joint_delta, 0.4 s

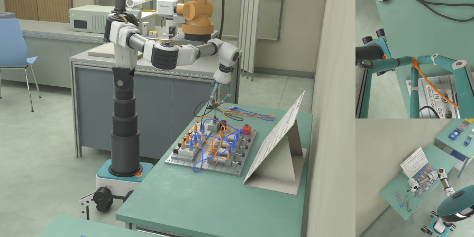R joints 82 46 -86 111 99 -81 116, 499 -106 94, -21 26 -94, 57 -75 -33, 10, tips 0 -12 199, 10 5 199, -10 5 199. Torso joints 343. Base. Camera 683 -2142 787, -17 92 -36, 98 19 3

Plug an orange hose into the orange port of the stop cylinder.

R587482512410545394599490t500501500i495499498m504498499 B500500500
